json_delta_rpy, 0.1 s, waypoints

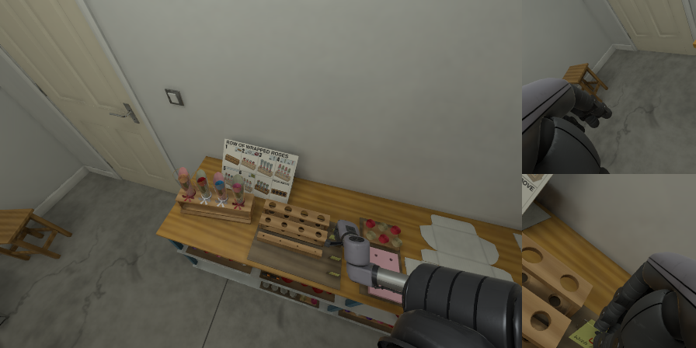R 182 -507 193, 2 -7 -100, 43 -90 7, 0, tips 15 38 124, 21 50 125, 5 51 125, -12 43 55, -28 40 50. L 476 359 333, 0 0 -100, -100 0 0, 96, tips 15 12 123, 26 -105 124, 5 -106 125, -16 -106 122, -40 -102 103. Base. Head -48 52. Camera 210 -56 1024, 41 -46 -79, -74 -67 0

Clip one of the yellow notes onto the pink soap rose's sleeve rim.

{"right": {"position": {"x": 14.9, "y": 12.6, "z": 17.1}, "rotation": {"roll": 0.9, "pitch": 0.0, "yaw": -0.9}, "thumb": {"thumb_x": 1.3, "thumb_y": 7.1, "thumb_z": -2.5}, "index": {"index_x": 0.1, "index_y": -4.4, "index_z": -1.5}, "middle": {"middle_x": 0.0, "middle_y": -3.6, "middle_z": -2.1}, "ring": {"ring_x": 0.1, "ring_y": 0.0, "ring_z": -0.1}, "little": {"little_x": 0.4, "little_y": -0.8, "little_z": 0.5}}, "left": {"position": {"x": 0.2, "y": 0.1, "z": 0.2}}, "base": {"forward": 0.2, "left": 0.1, "turn_left": 0.0}}
